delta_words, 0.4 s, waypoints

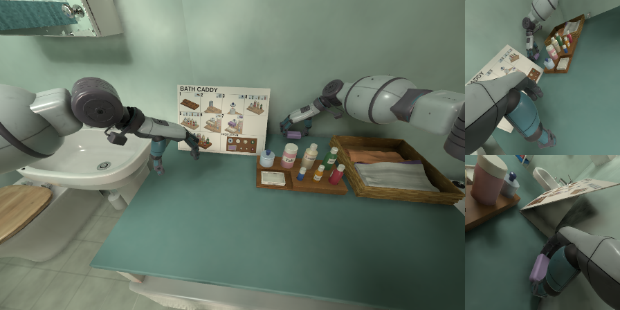R 319 485 720, 2 98 19, -99 0 11, 69, tips 22 12 154, 30 102 155, 6 102 154. L -173 367 385, 0 100 0, -78 0 -62, 96, tips 21 0 154, 30 -116 155, 6 -117 155. Base. Head -6 41. Camera 526, 0 66 75, 100 0 0

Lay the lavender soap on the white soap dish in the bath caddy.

R left 12 up 94 near 40 cw 1 close 15t501513500i500492500m500495500 L up 1 near 1 open 1t500501500i500500500m500500500 B500500500
